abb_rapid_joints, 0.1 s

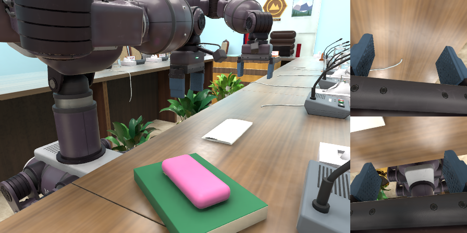R joints 90 40 -68 114 -101 94 -88, 540 -1 161, 0 0 -100, -2 -100 0, 94. L joints 94 81 -83 107 93 -74 -45, 637 323 171, 0 0 -100, -100 2 0, 94. Torso joints 163. Camera 856 -574 291, -51 81 -30, 85 53 -1
T_ROB_R: MoveAbsJ [90.2,39.9,-68.0,113.7,-101.3,93.6,-87.7], vmax, fine, tool0;
T_ROB_R: g_MoveTo 94.0;
T_ROB_L: MoveAbsJ [94.2,81.3,-82.9,106.6,93.2,-73.8,-44.8], vmax, fine, tool0;
T_ROB_L: g_MoveTo 93.8;
Set_torso [163.0];

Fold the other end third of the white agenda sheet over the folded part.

Stop;
